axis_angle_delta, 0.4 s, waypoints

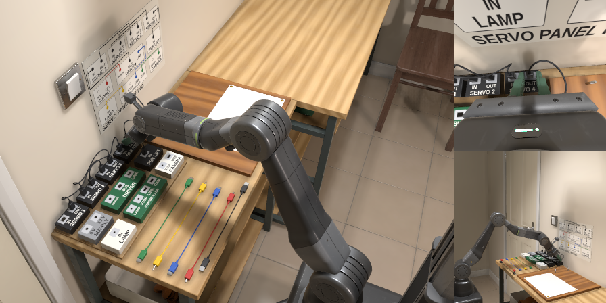R 770 -175 57, 65 -1 -76, 1 -100 2, 24. Base. Camera 99 615 1045, 27 -63 -72, -91 -40 1

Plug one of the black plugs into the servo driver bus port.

position: -9.5 1.3 8.5; rotation: 0.81 0.39 -0.45 24.0
